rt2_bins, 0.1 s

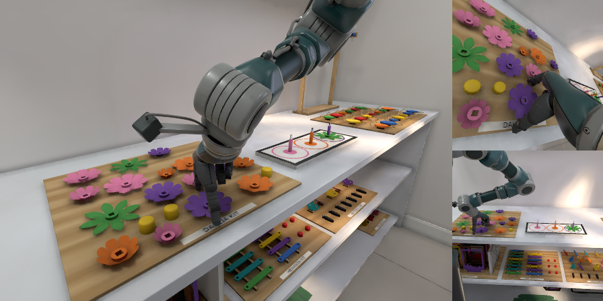R 347 -131 24, 0 0 -100, 78 -62 1, 96, tips 15 -12 123, 24 106 124, 6 106 125, -10 40 66, -21 39 60. Base. Camera 100 158 261, 54 -77 -35, -82 -57 -2

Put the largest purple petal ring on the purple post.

0 128 128 127 128 128 128 13 128 130 128 128 126 128 128 126 128 128 128 128 128 128 128 128 128 128
